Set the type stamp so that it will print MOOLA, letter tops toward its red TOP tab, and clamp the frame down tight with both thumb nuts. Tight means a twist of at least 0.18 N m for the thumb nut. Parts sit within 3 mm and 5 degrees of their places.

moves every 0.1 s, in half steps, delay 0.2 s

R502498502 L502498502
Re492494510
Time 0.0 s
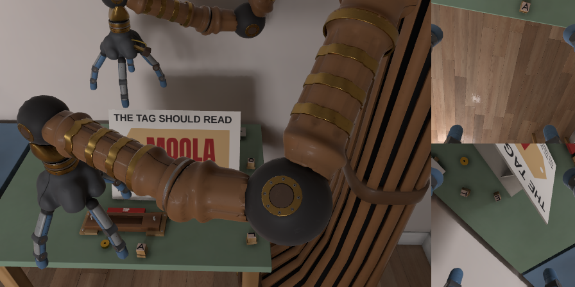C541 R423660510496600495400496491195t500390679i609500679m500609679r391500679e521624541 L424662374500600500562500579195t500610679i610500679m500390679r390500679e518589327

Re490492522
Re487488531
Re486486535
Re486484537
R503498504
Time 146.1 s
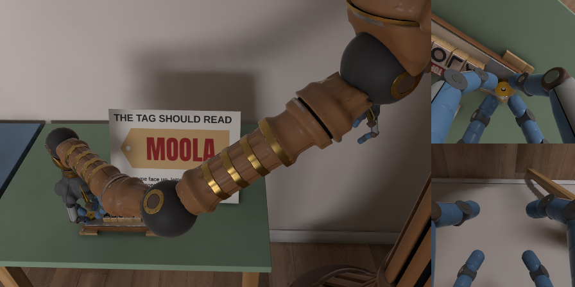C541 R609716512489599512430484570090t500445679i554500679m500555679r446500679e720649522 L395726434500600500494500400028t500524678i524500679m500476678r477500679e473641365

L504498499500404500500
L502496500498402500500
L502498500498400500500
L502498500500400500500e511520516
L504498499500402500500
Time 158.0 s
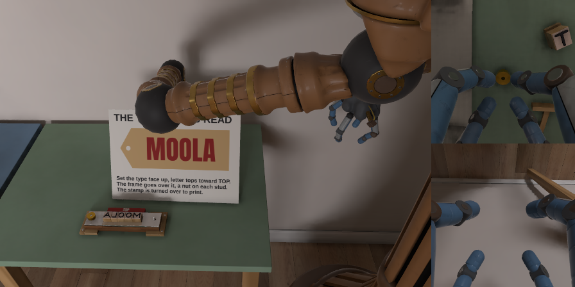C541 R610716512489599512430484570090t500445679i554500679m500555679r446500679e720649522 L458726516500600500426500567036t500528679i528500679m500472678r472500679e464620418

L502498498
hold
L502508498
L502524498
L502536498
L502538498
L504530497
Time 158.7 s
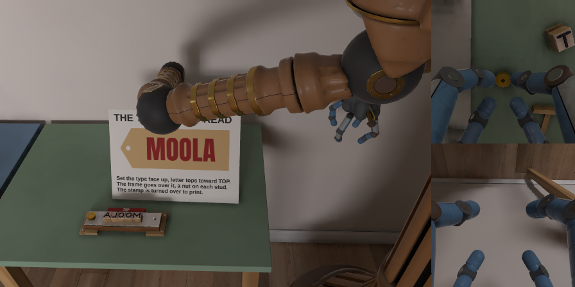C541 R610716512489599512430484570090t500445679i554500679m500555679r446500679e720649522 L458729516500600500426500567036t500528679i528500679m500472678r472500679e465622419

L502518498
L500508498
hold
L502498498
hold
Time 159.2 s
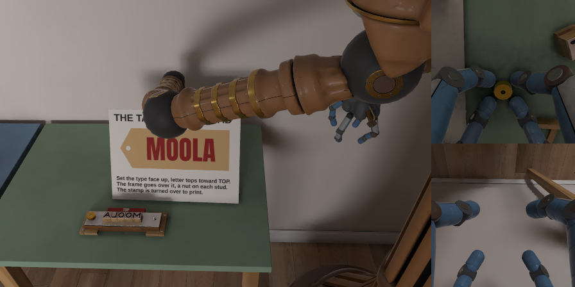C541 R610716512489599512430484570090t500445679i554500679m500555679r446500679e720649522 L458736516500600500426500567036t500528679i528500679m500472678r472500679e467625420

hold
Lt500495500i495500500m500504500r506500500
hold
Lt500495500i495500500m500504500
Lt500495500i494500499m500505500r506500499
Lt500495500i494500499r506500499
Lt500495500i495500500m500505500r506500500
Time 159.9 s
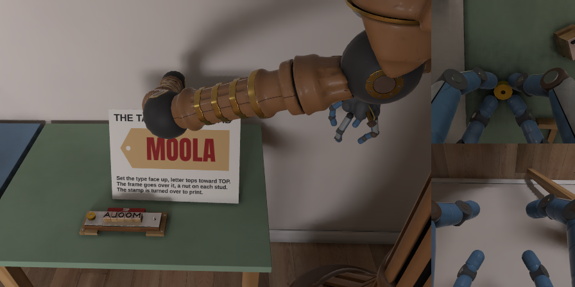C541 R610716512489599512430484570090t500445679i554500679m500555679r446500679e720649522 L459736516500600500426500567027t500523679i523500679m500476679r478500679e467625420

Lt500501500i500501500m500505500r500501500
Lt500498499i497501498m500502499r504501498
Lt500494497i491501495m500507496r509501495
Lt500489494i485500492m500511493r515500492
L502488498t500488494i484500492m500513492r516500491
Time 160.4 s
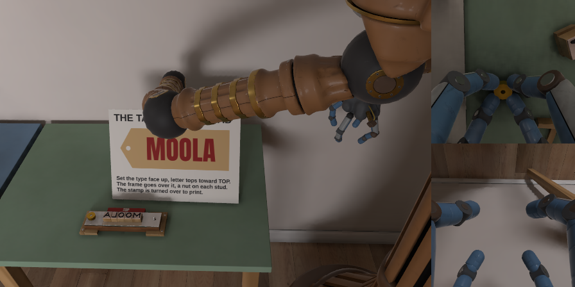C541 R610716512489599512430484570090t500445679i554500679m500555679r446500679e720649522 L459736516500600500426500567021t500520679i521500679m500480679r480500679e467625420

L502470498e492482501
L500450502500496502500e488472500
L502432510499486504500i485500492e488464510
L500416514499476506500
L501402516501466508500
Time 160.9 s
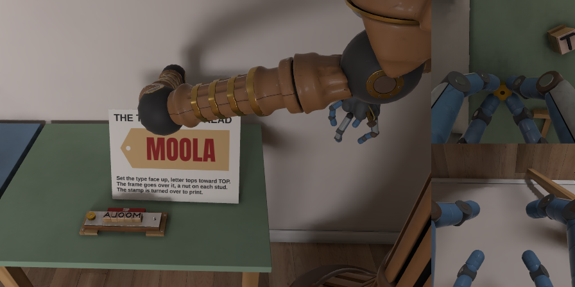C541 R609716512489599512430484570090t500445679i554500679m500555679r446500679e720649522 L458723518497600499421498562019t500519679i520500679m501480678r482499679e464619419

L500392510504458509500
L498384502504450509500e481446497
L497382494508442509500e480444489
L496382487512434508500
L493386475513430506500
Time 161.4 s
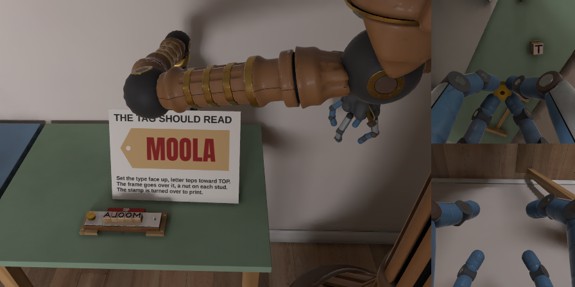C541 R610716512489599512430484570090t500445679i554500679m500555679r446500679e720649522 L458692519487599502402487518019t500519679i520500679m501480678r482499679e458606416

L493396463514428501500
L491410451516424501500e486484446
L490422441518424499500e488486441
L490438435518424497500
L492454430518424497500
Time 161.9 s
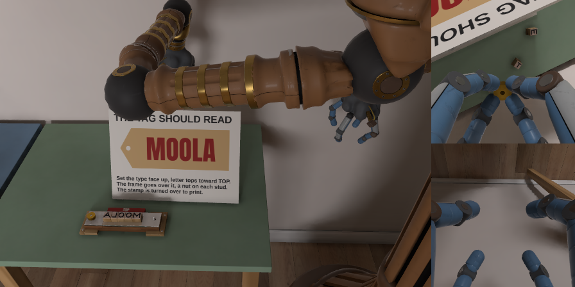C541 R610716512488599512430484570090t500445679i554500679m500555679r446500679e720649522 L455668509482598507412487454019t500519679i520500679m501480678r482499679e454599400

L492468430517424495500
L491482428519424493500m499513494r515502492
L491498428519424493500e512540433
L491510428517424493500
L492518432517424491500
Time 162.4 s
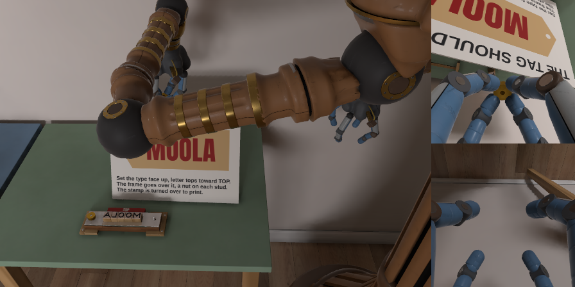C541 R609716512488599512430484570090t500445679i554500679m500555679r446500679e720649522 L453661490480597512467504406019t500519679i520500679m500480678r481499679e455608379

L495526436517424491500
L495534440515426491500e534564451
L494538442514426489500e537564457
L495542446514424489500e537558457
L495544448514424489500e531534456
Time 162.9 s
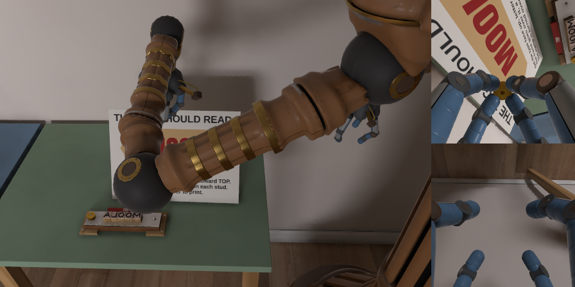C541 R609716512489599512430484570090t500445679i554500679m500555679r446500679e720649522 L450669472480597513539520410019t500519679i520500679m500480678r481500679e465626362

L495544450512426490500e534538462
L496544452512426490500e546558472
L496546454512424490500e553570478
L496546456510424488500e554564482
L497546458510424488500e537536479
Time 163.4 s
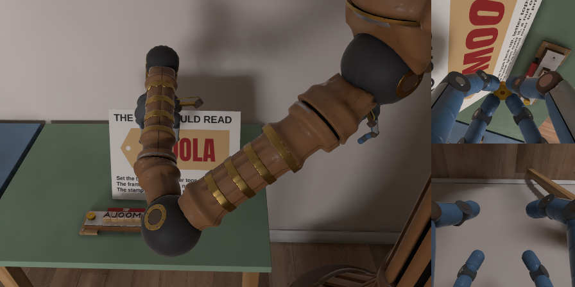C541 R609716512489599512430484570090t500445679i554500679m500555679r446500679e720649522 L448684457482598511593521471019t500519679i520500679m500480678r481500679e477641351

L495546460510424488500e535532480
L495548460508424488500e547550492
L497546462508424488500e558558504
L496546464506424489500e559558510
L496546466504424489500e556556517
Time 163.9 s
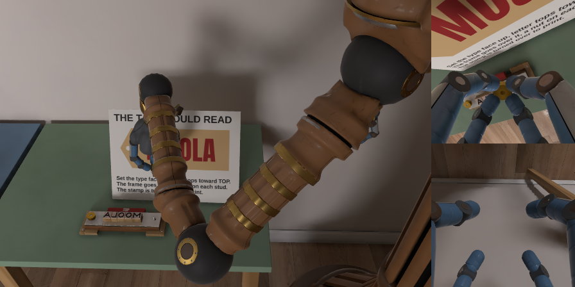C541 R609716512489599512430484570090t500445679i554500679m500555679r446500679e720649522 L447696447486599508592510537019t500519679i520500679m500480678r481500679e491655348

L498546466502424489500e552552521
L496544466502424489500e551546523
L496546468500424490500e548542528
L496546468498424490500e544540531
L497542470498430490500e538534530
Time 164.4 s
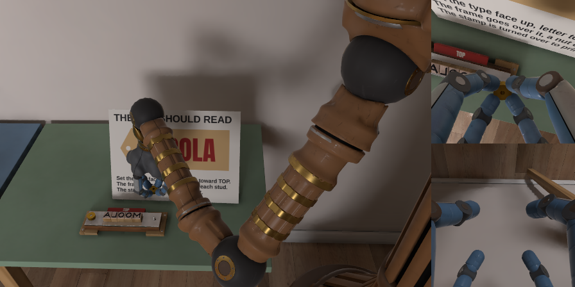C541 R609716512489599512430484570090t500445679i554500679m500555679r446500679e720649522 L445709438493600504542499591019t500519679i520500679m500480678r481500679e507669353

L495534474497440492500e529524527
L498526480495452495500e520516523
L500520486495464497500e513512516
L501512492498478498500
hold
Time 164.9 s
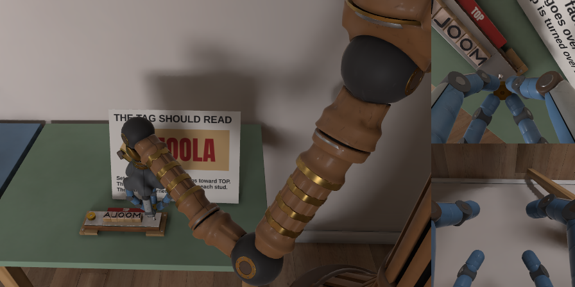C541 R609716512489599512430484570090t500445679i554500679m500555679r446500679e720649522 L444719432500600500489500599019t500519679i520500679m500480678r481500679e515676360

L502498498
hold
hold
L500510500
L500522500
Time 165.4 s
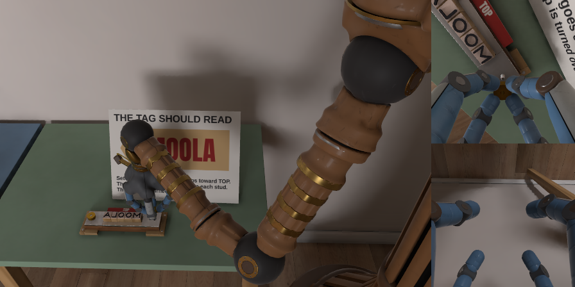C541 R609716512489599512430484570090t500445679i554500679m500555679r446500679e720649522 L444720431500600500486500599019t500519679i520500679m500480678r481500679e516676360

L500522500
L500518498
L502512498
L502506500
L502506500
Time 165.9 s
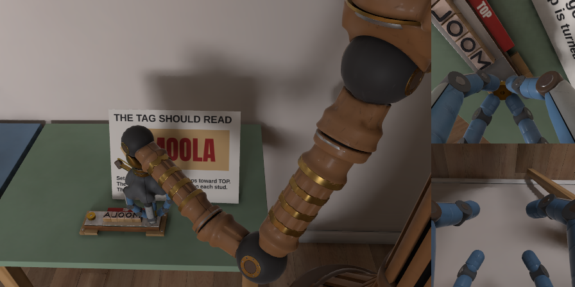C541 R609716512489599512430484570090t500445679i554500679m500555679r446500679e720649522 L444725431500600500486501599019t500519679i520500679m500480678r481500679e517677361

L502506498e497498496
L502502498
hold
hold
hold
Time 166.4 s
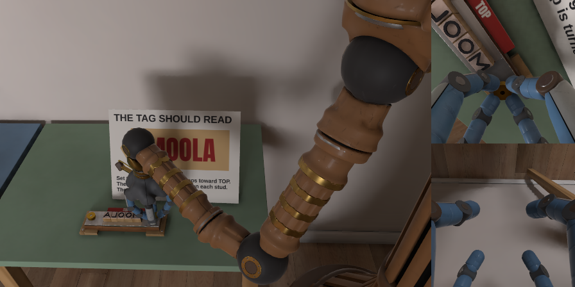C541 R609716512489599512430484570090t500445679i554500679m500555679r446500679e720649522 L444727431500600500486500599019t500519679i520500679m500480678r481500679e517677361

L502504498
L502508498
L502504498500508500500
L501500496500518500500
L501500496500538500500e482486479
L502500498500560500500
L502500498500584500500e460466458
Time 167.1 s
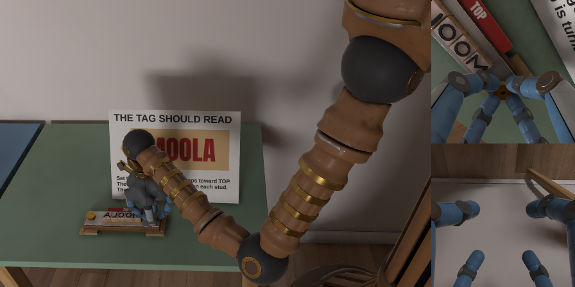C541 R610716512489599512430484570090t500445679i554500679m500555679r446500679e720649522 L444728431500600500497500600019t500519679i520500679m500481678r481500679e516676359

L502500498500600500500
L501500496502606500500e447448451
L501500496502608498500
L502500498500608500500i484500492m500513493r514501493e444442459
L502500498500608500500
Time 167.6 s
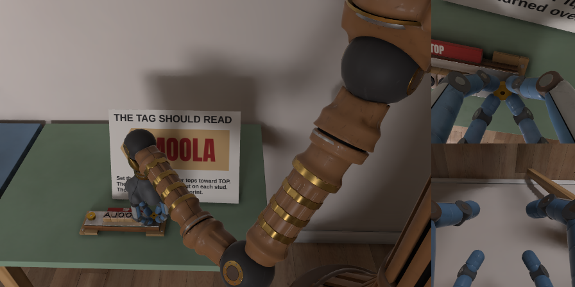C541 R609716512489599512430484570090t500445679i554500679m500555679r446500679e720649522 L444728431499600500575501566019t500519679i520500679m500481678r482500679e504664346

L502500498500608498500
L502500498502608498500e447436477
L502500498502608498500
L502500498500606500500
L502500498500604500500e454438490
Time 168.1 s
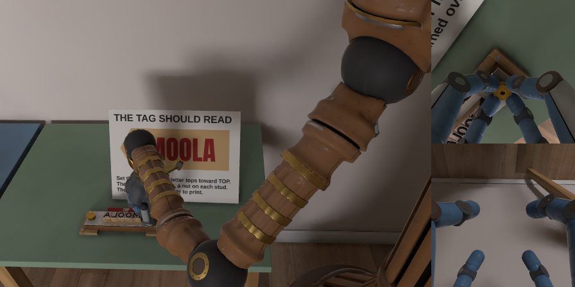C541 R609716512489599512430484570090t500445679i554500679m500555679r446500679e720649522 L444728431500600500591500459019t500519679i519499679m499480678r481500679e490647338

L502500498500604498500i485502491r515500492
L502500498500602498500
L502498498500602500500
L502498498500602500500i485502492m502514492r515500492e462442505
L502498500500602498500
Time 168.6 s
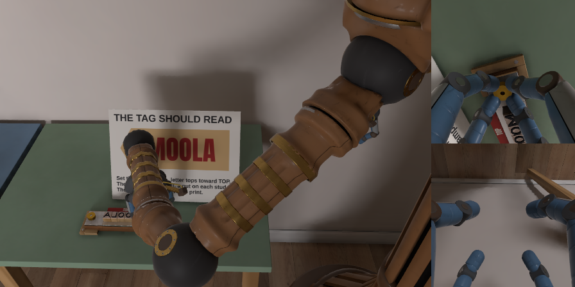C541 R609716512489599512430484570090t500445679i554500679m500555679r446500679e720649522 L444728431500600500525500403019t500518679i519499678m499480678r481500679e478631336

L502498500500602498500
L504498497500602500500e468448514
L504498497500600500500
L504498497500598498500
L504498497500598498500
